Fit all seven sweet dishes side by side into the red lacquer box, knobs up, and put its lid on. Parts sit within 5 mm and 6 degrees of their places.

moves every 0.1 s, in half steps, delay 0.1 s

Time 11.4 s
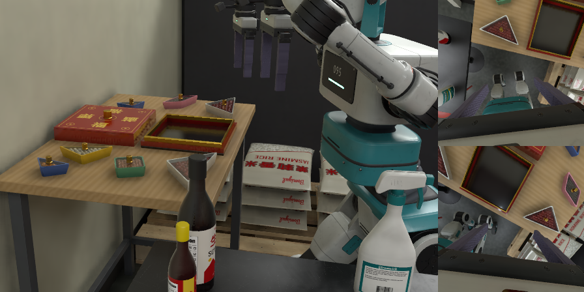C521 R520592665501600500481500598128e579543708 L535579579500600500481500598128e548528506

hold
B500500495
B500500482
B500500466
R501500502 B500500452
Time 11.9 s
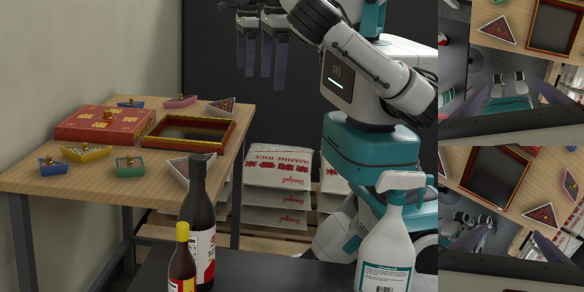C521 R523592668501600500485500599128e582543709 L535579581500600500485500599128e546529508

R502500503 L501500502 B500500441
L501500502 B500500436
B500500436
B500500440
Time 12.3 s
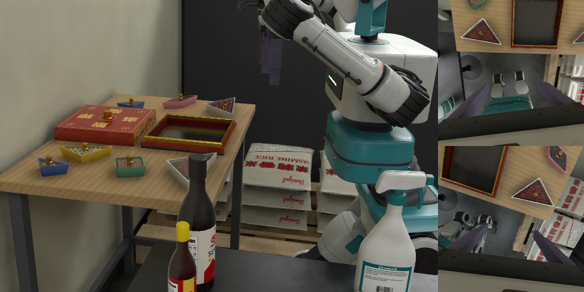C521 R541592684500600500503500600128e605544712 L537579596500600500503500600128e534528520

B500500449
B500500463
R499500498 B500500480
B503500494
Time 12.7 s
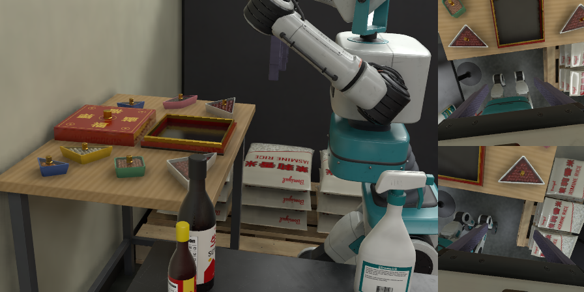C521 R556592692500600500517500599128e626544712 L540579606500600500516500599128e526528533

R498500497 L499500498 B512500501
R497500500 B526500501
B539500500
B550500500
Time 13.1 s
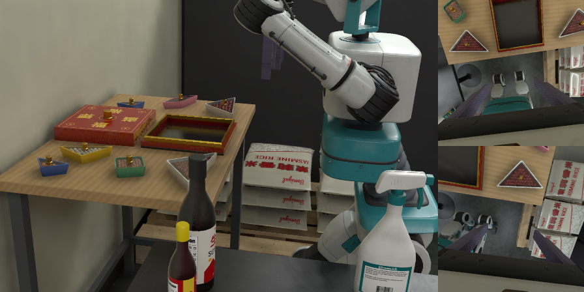C521 R549591694500600500518500598128e622543712 L533579607499600500517500599128e520528535

B556500500
B558500499
B556500499
B551500500
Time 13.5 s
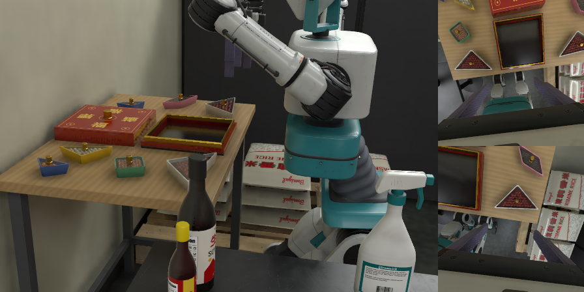C521 R527592698501600500518500598128e598543716 L511579611500600500517500599128e497528539

B542500500
B530500500
B516500500
hold
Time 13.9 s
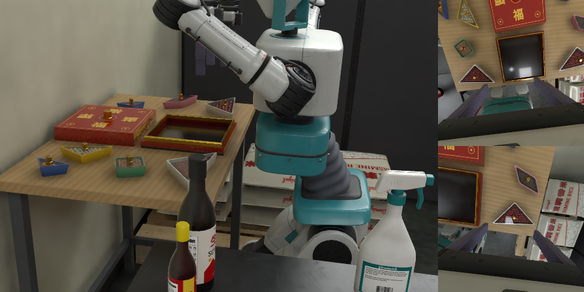C521 R507592701501600500518500598128e579543720 L491579615500600500517500598128e477529543

hold
hold
hold
hold
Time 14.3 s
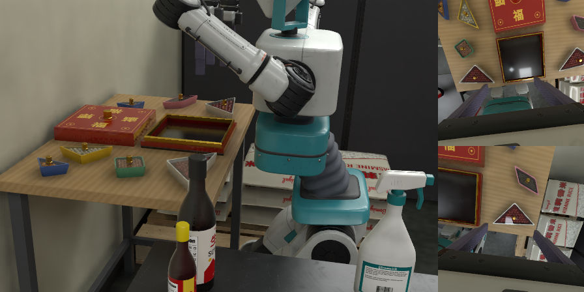C521 R508592701501600500518500598128e578543720 L491579615500600500517500598128e477528543

hold
L497506487500502500494
L495514471500504500480
L493522455500506500500
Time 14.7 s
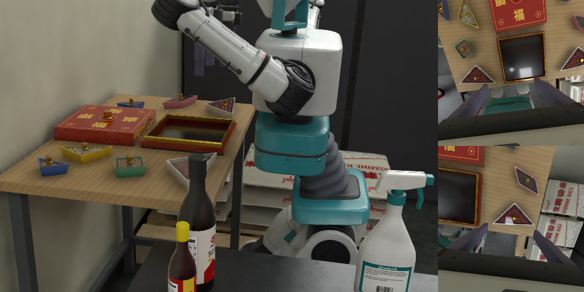C521 R508592701501600500518500598128e578543720 L491580613500600500518500598128e476529542

L493530445500508500464
L492534435500510500500
L490536429499510498484
L490538429499512498500e490528429
